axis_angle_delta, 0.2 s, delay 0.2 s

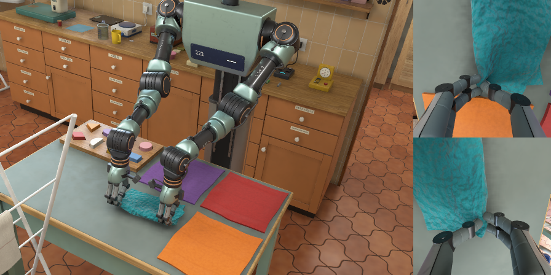R 638 -95 855, 10 0 -100, 100 0 10, 1, tips 0 -8 142, 12 9 145, -12 12 145. L 626 99 854, 6 -2 -100, -100 0 -6, 0, tips 0 6 142, 12 -9 145, -12 -6 144. Base. Camera 1540 600 1811, -79 -34 -52, -44 89 9

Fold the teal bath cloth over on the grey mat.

right position: 0.9 -0.1 -0.4; rotation: 0.00 -1.00 0.01 1.9; gripper: 0.0; thumb: 0.0 2.2 -1.3; index: 0.0 -2.0 -1.0; middle: 0.0 -2.1 -1.0
left position: 0.8 0.0 -0.4; rotation: 0.53 -0.84 0.10 2.3; thumb: 0.0 -2.1 -1.3; index: 0.0 2.0 -1.0; middle: 0.0 1.6 -0.8
base: 0.0 0.0 0.0
